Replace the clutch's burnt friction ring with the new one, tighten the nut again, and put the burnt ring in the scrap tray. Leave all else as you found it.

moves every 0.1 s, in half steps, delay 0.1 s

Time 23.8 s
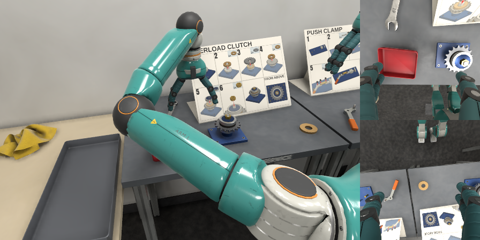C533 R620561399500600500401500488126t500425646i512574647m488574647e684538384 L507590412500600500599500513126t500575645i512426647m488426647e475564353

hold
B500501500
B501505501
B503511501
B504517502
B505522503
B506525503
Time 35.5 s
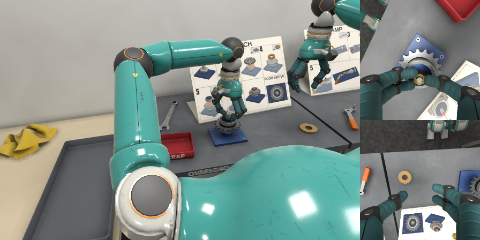C533 R598582415500600500401500483043t500469645i512530646m488530646e657550377 L538609417500600500421500561010t500515628i512489629m488485631e473545381

L501506502500396500500
L501506502500402500500
L501506502500440500500
L500506503500478500500
hold
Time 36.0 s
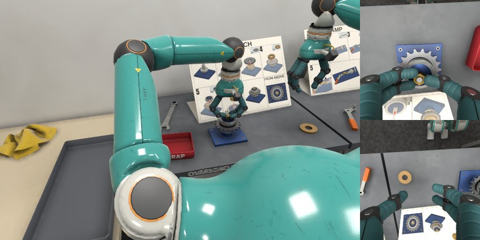C533 R598582415500600500401500483043t500469645i512530646m488530646e657550377 L538609417500600500401500489010t500515628i512489629m488485631e474542379

hold
L500506503500508500500t500494497i500504498m500508496e500498500
L501506502500514500500t500498499i500502499m500503499e500498500
L501506502500526500500t500501500i500499500m500499500
L500506503500542500500t500502500i500498500m500497500
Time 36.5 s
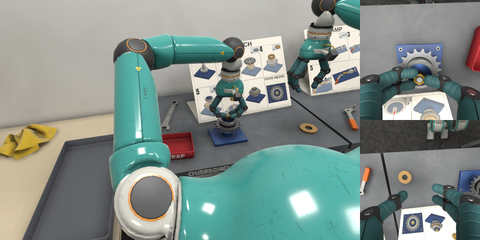C533 R598582415500600500401500483043t500469645i512530646m488530646e657549377 L538609417500600501400500495011t500515628i512489629m488486630e474542379

L500506503500570500500t500503500i500496500m500496500
L501502502500596500500t500504500i500495500m500495500
L500500500498606501500t500508501i500491501m500494500
L500500500500608500500t500508501
L501502502500606500500t500504501
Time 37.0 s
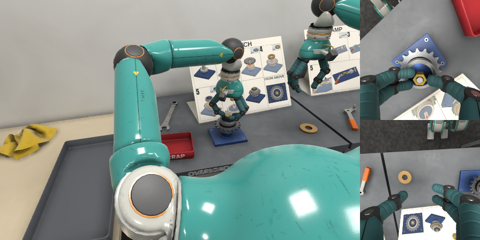C533 R598582415500600500401500483043t500469645i512530646m488530646e657549377 L538610417500600500425500567025t500522629i512482630m488479631e472547382

L500502500500606500500t500500501
L500500500500608500500t500498500
L500500500500608500500e498512504
L503500500500608500500
L500502500501606502500
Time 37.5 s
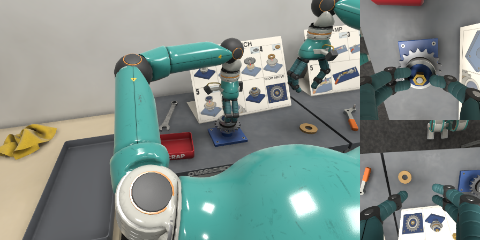C533 R598582415500600500401500483043t500469645i512530646m488530646e657549377 L538610417500600500517500599028t500524630i512478630m488477631e471552383

L500502500500606500500
L500502500500608500500
L500500500500606500500
L502498499500606500500
L502500499500606500500
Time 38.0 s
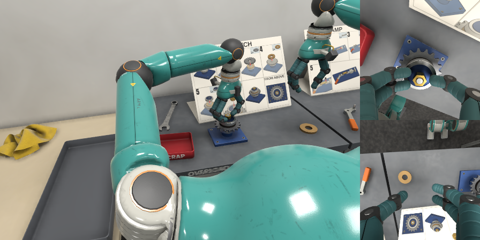C533 R598582415500600500401500483043t500469645i512530646m488530646e657549377 L538610417500600500592500538028t500523629i512478630m488477631e471557385

L500500500500608500500e500510503
L500500500500606500500e498506501
L500500500500606500500
L500500500500606500500
L500500500500608500500
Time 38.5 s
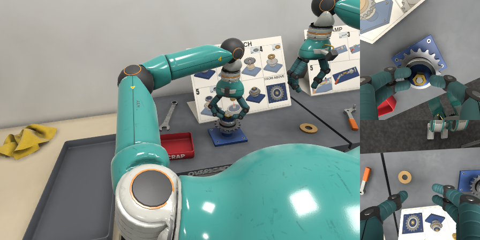C533 R598582415500600500401500483043t500469645i512530646m488530646e657549377 L538610417500600500582500442028t500523629i512478630m488477631e471561386

L499500498500606500500
L499500498500608500500
L497500500500608500500
L500500500500606500500
L500500500500606500500
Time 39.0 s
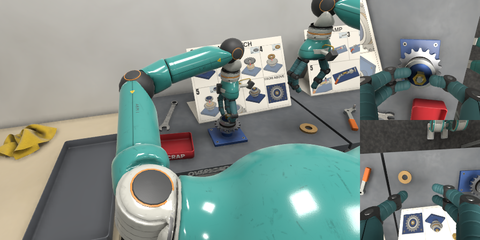C533 R598582415500600500401500483043t500469645i512530646m488530646e657549377 L538610417500600500494500400028t500523629i512478630m488477631e471564387

L498502501500598500500
L498502501500562500500
L500500500500522500500
hold
hold
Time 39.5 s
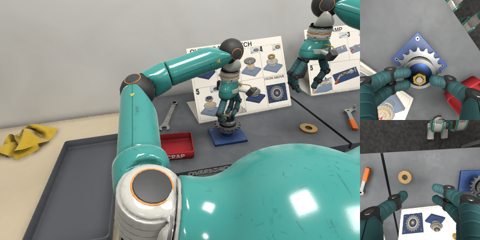C533 R598582415500600500401500483043t500469645i512530646m488530646e657549377 L538610417500600500440500420028t500523629i512478630m488477631e470566387

L500500500500498500500t500492500i500508500m500508500
L502498499500496500500t500499500i500501500m500501500
L502498499500494500500t500497498i500502499m500503499
L502498499500494500500t500498500i500505500m500505500
L500500500500494500500i500504500m500505500
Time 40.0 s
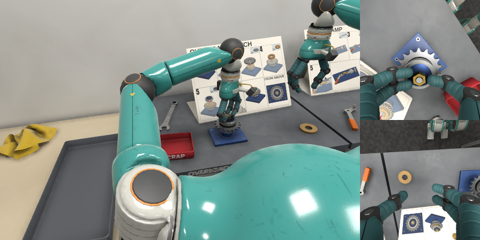C533 R598582415500600500401500483043t500469645i512530646m488530646e657549377 L538610417500600500443500418020t500519629i512482630m488482630e471566387

L501500502500492500500t500497501i500504501
L501500502500486500500t500496500i500504500m500504500
L502500499500482500500t500499500e499490498
L502500499500474500500t500499498i500501499m500502499
L500500500500462500500t500496497i500502498m500504497
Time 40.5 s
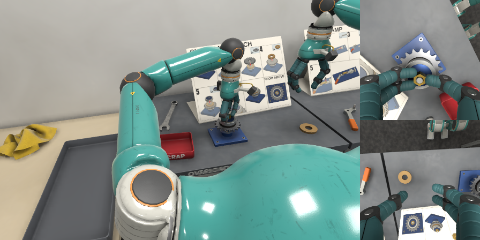C533 R598582415500600500401500483043t500469645i512530646m488530646e657549377 L538610417500600500456500410013t500517630i512487630m488486631e471564387

L500500500500436500500t500494496i500504498m500505497
L502500499500410500500m500505497
L502500499500398500500t500493497i500505498m500507497
L500500500500396500500
L500500500500396500500
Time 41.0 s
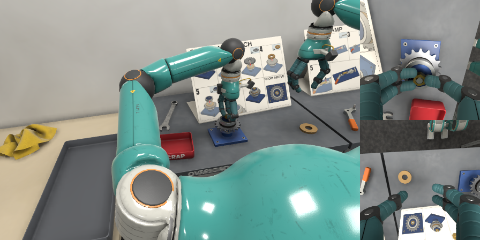C533 R598582415500600500401500483043t500469645i512530646m488530646e657549377 L538610417500600500536500407011t500515629i512487630m488486630e471562386

L501500502500396500500i500506498
L501500502500392500500e502484496
L500500500500394500500e499484496
L502502499500396500500e499486496
L502502499500394500500e499486496
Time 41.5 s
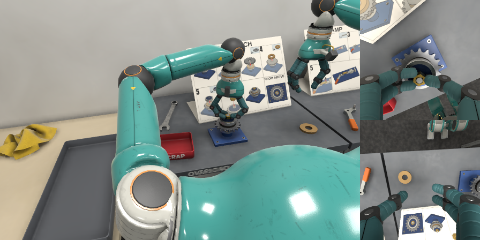C533 R598582415500600500401500483043t500469645i512530646m488530646e657549377 L538610417499600500598501479011t500515629i512488630m488486631e471558385

L502502499499394498500t500494498i500505498e499486496
L502502499500396500500t500495498
L502502499500394500500
L502502499502394499500i500504498m500506497
L500502500500394500500
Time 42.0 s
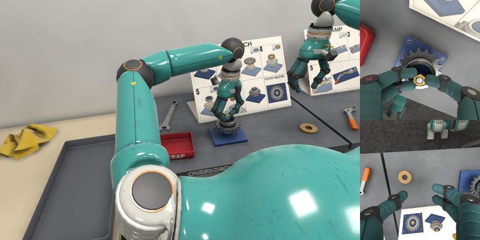C533 R598582415500600500401500483043t500469645i512530646m488530646e657549377 L538610417500600500570500571011t500516629i512488630m488487630e471555384

L500500500500396500500
L500500500500396500500
L500500500500396500500e501478492
L500500500500394500500
L501500502500394500500
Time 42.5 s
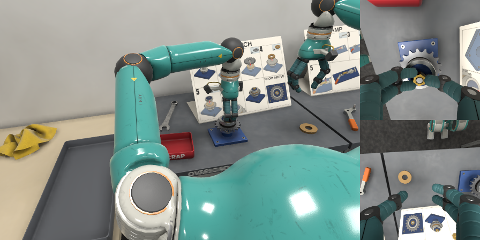C533 R598582415500600500401500483043t500469645i512530646m488530646e657549377 L538610417500600500478500598011t500516629i512488630m488487630e471550383

L501500502500396500500
L501500502501394502500
L501500502501394502500
L500500500500394500500
L500502500500394500500e507476489
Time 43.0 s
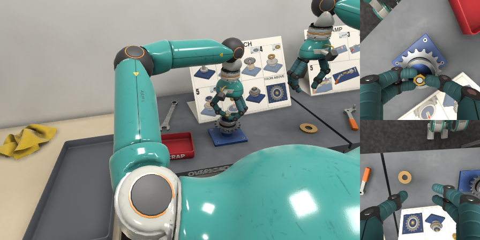C533 R598582415500600500401500483043t500469645i512530646m488530646e657549377 L538610417500600500407500536011t500516629i512488630m488487630e473545381

L500502500500402500500e510474490
L500502500500438500500e505486493
hold
hold
hold
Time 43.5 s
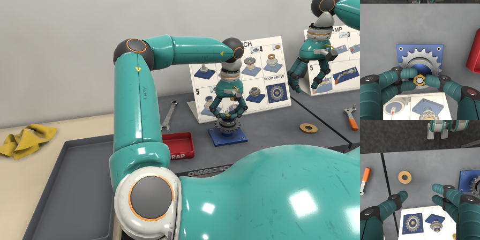C533 R598582415500600500401500483043t500469645i512530646m488530646e657549377 L538610417500600500401500488011t500516629i512488630m488487630e474542379

L501502502500506500500t500496498i500503499m500505498
L501502502500514500500t500499499i500501499m500502499
L501502502500526500500t500501500i500499500m500499500
L501502502501540502500t500502500i500498500m500497500
L502500499501570502500t500503500i500496500m500496500
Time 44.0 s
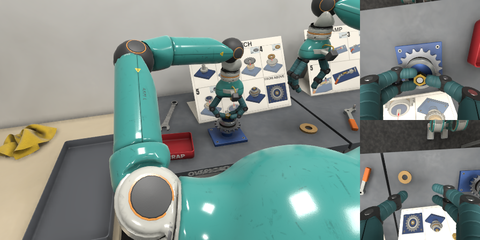C533 R598582415500600500401500483043t500469645i512530646m488530646e657549377 L538610417500600500400500507014t500517629i512487630m488486630e473543380

L502500499500596500500t500504500i500495500m500495500
L501500502500606500500t500507500i500492500m500493500
L500500503500610500500t500507500
L501500502500610500500t500503500
L500500500500608500500
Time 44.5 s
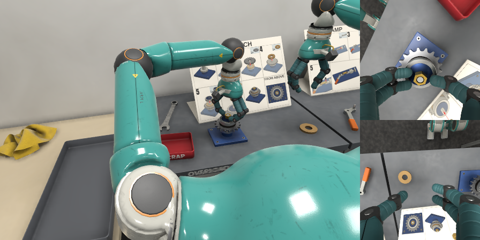C533 R598582415500600500401500483043t500469645i512530646m488530646e657549377 L538610417501600500450500587030t500525629i512479630m488479630e472549382

L500500500500608500500t500498500
L500500500501610502500e501512504
L502500499501610502500e501510504
L502500499500610500500e499514506
L502500499500610500500
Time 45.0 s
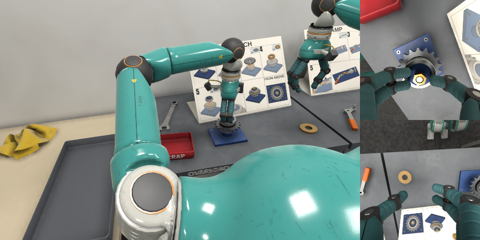C533 R598582415499600500401499483043t500469645i512530646m488530646e657549377 L538609417500600500549500587028t500524629i512478630m488478630e471553384

L500502500500608500500
L501500502500608500500
L501500502500608500500
L500500500500610500500
L497500500500608500500
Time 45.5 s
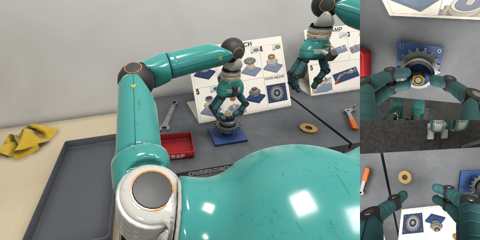C533 R598582415500600500401500483043t500469645i512530646m488530646e657549377 L538610417500600500600500503028t500523629i512478630m488478630e471558385

L499502498500608500500
L500500500500608500500e503508503
L500500500500610500500e501506502
L500500500500610500500e498508501
L500500500500608500500
